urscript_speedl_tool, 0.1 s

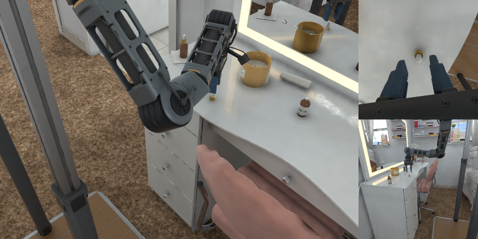R 126 729 927, 0 100 0, -32 0 -95, 38. Camera 1097, 1 69 72, 100 -2 0

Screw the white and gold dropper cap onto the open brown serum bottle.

speedl(in_tool([-0.013, -0.001, 0.054, 0.00, 0.00, 0.00]), a=5)
rq_move(151)
